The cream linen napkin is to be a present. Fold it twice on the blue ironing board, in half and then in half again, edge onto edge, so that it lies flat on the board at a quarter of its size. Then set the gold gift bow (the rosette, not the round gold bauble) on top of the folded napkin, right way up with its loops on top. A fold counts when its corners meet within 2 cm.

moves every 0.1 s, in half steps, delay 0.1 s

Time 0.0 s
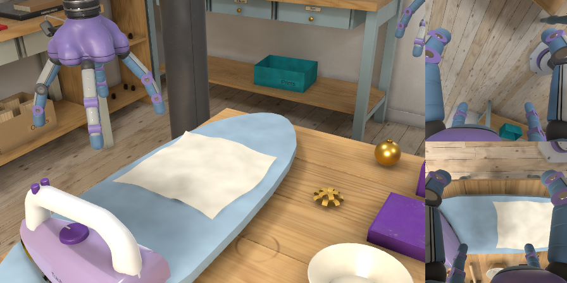C529 R444592446500600500599500515195t500390679i609500679m500609679r391500679 L641592535500600500423500436195t500610679i610500679m500390679r390500679

hold
Ri503500499r497500499
Ri513500494r487500494
Ri523500489r477500489
Ri526500486r474500486
Ri523500486r477500486
Ri516500488r484500488
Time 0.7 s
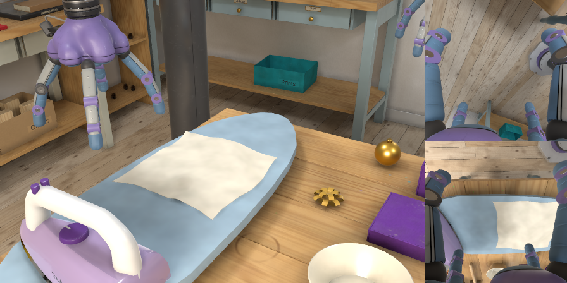C529 R444592446500600500599500515195t500390679i633500667m500609679r367500667 L641592535500600500423500436195t500610679i610500679m500390679r390500679

hold
hold
R500498500t500501500i502500498m500499500r498500498
R500492500t500512500m500488500
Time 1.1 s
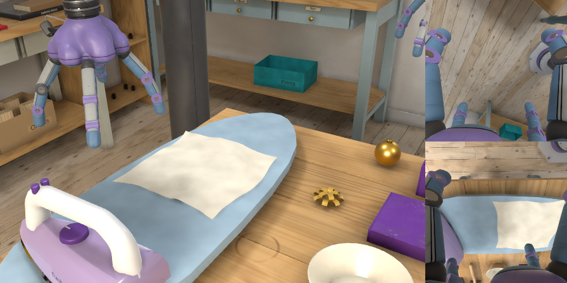C529 R444592446500600500599500515195t500390679i645500658m500609679r355500658 L641592535500600500423500436195t500610679i610500679m500390679r390500679

R500486500
Rt500511500m500489500
R500496500t500507499m500490499
Rt500505500m500489500
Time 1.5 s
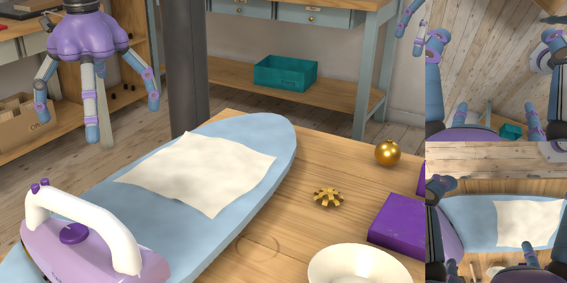C529 R444590446500600500599500515175t500402679i646500658m500597679r354500658 L641592535500600500423500436195t500610679i610500679m500390679r390500679

Rt500505500m500489500
Rt500506500m500488500
Rt500508500m500489500
Rt500508500m500490500
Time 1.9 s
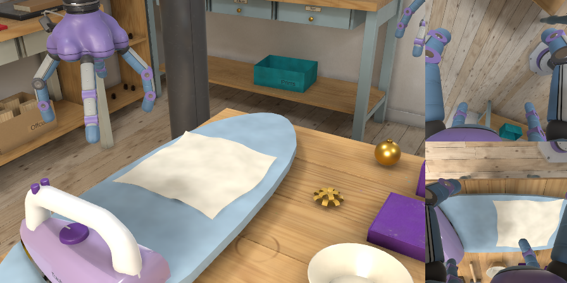C529 R444590446500600500599500515156t500409679i646500657m500585679r354500657 L641592535500600500423500436195t500610679i610500679m500390679r390500679

R503500502501500498500t500508500m500495500
R508502503501500496500t500508500m500497500
R509502504501500496500t500508500
R513502506502500494500t500501500i499500501m500490499r501500501
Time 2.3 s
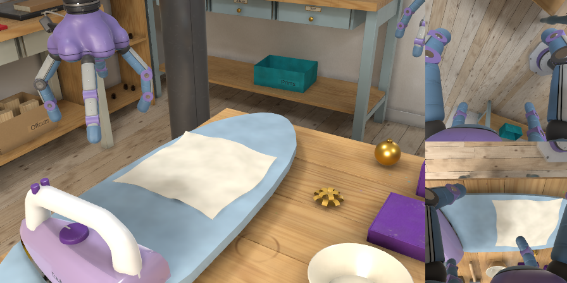C529 R445591446502600500599498515136t500421679i646500657m500576679r354500657 L641592535500600500423500436195t500610679i610500679m500390679r390500679

R519504508504500491500t500499500i501500500m500499500r499500500
R522504510503500488500t500502500
R525502509502502487500
R528502512503502485500i499500501r501500501
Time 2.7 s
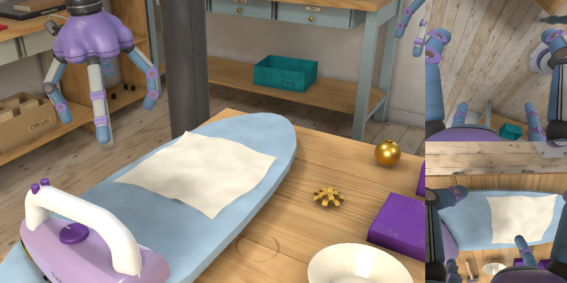C529 R449591448509600502598491515131t500423679i647500657m500573679r353500657 L641592535500600500423500436195t500610679i610500679m500390679r390500679

R531502511504502483500
R535502512503502481500
R540498512503502478500
R543496512504502476500
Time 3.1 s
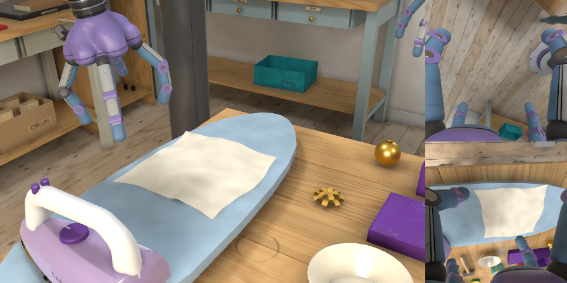C529 R456591450521598504597479513130t500425679i646500658m500574679r354500658 L641592535500600500423500436195t500610679i610500679m500390679r390500679

R545494511504504476500
R547492512503506473500
R548490511503506473500
R549488509503506471500
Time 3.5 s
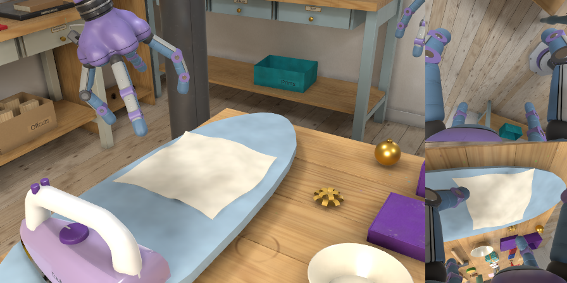C529 R467590453538592506592462509130t500425679i646500658m500574679r354500658 L641592535500600500423500436195t500610679i610500679m500390679r390500679

R552484506503508471500
R553480504504510469500
R552476501502512468500
R550474500502514468500
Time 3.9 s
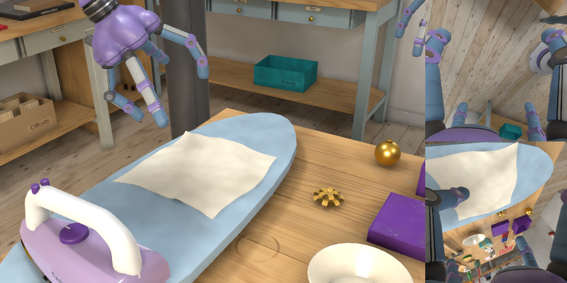C529 R477586454554584505584446504130t500425679i646500658m500574679r354500658 L641592535500600500423500436195t500610679i610500679m500390679r390500679

R548470496502516468500
R544468491502516468500
R542466487502518468500
R539466485504520469500
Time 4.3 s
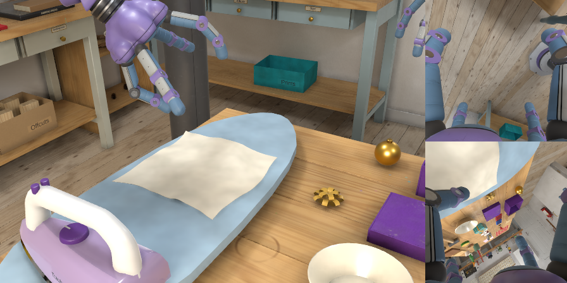C529 R489579453573568499568427493130t500425679i646500658m500574679r354500658 L641592535500600500423500436195t500610679i610500679m500390679r390500679

R537466481504522469500
R530466477504524469500
R522466474504526472500
R518468473506528473500
